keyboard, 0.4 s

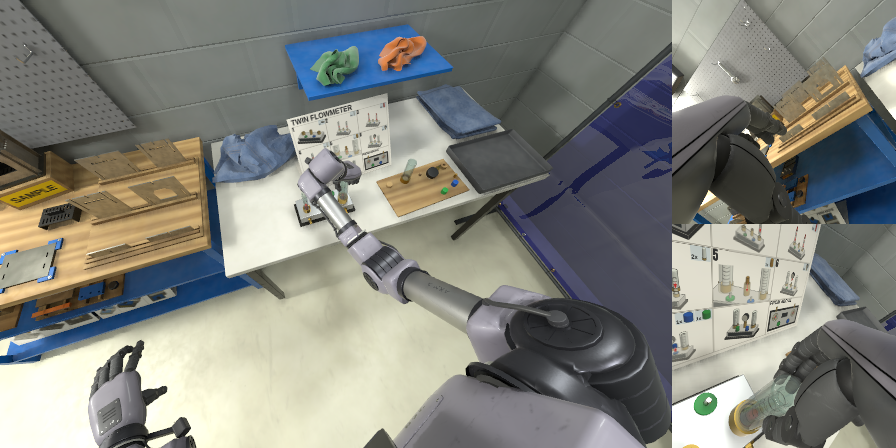R 29 660 515, -1 100 0, 64 1 77, 32, tips 14 22 124, 22 69 125, 5 68 125, -12 43 56, -28 40 51. L -422 598 -54, -35 88 33, 49 47 -73, 96, tips 15 12 123, 26 -105 124, 5 -106 125, -16 -106 122, -40 -102 103. Base. Head -39 62. Camera 1614, 0 88 47, 100 0 0

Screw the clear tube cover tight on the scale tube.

R> r1 s1 e39 x16 thumb 0 4 -1 index 0 -2 -1 middle 1 -4 -1
